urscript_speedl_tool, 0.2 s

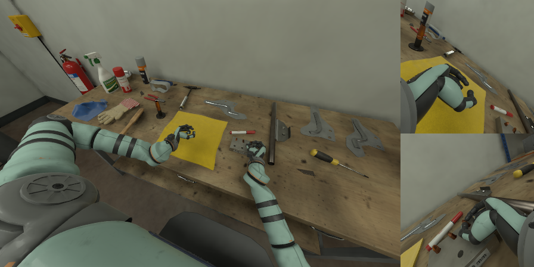R 237 522 400, -31 26 91, 95 0 32, 0, tips 14 29 91, 16 47 91, 5 38 54. L -33 454 416, 93 20 30, 32 -11 -94, 6, tips 14 -26 91, 15 -52 92, 6 -37 62. Base. Head 22 46. Camera 708, -1 75 66, 100 2 0

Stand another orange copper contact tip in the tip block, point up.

speedl(in_tool([0.000, 0.000, 0.000, 0.00, 0.00, 0.00]), a=5) # right
rq_move(239) # right
set_thumb([0.000, -0.013, 0.000]) # right
set_index([-0.005, 0.023, 0.000]) # right
set_middle([0.000, 0.000, 0.006]) # right
speedl(in_tool([0.000, 0.000, 0.000, 0.00, 0.00, 0.00]), a=5) # left
rq_move(238) # left
set_thumb([0.000, 0.000, 0.000]) # left
set_index([0.000, 0.000, 0.000]) # left
set_middle([0.000, 0.000, 0.000]) # left
set_base([0.000, 0.000, 0.00])
set_head([0.00, 0.00])
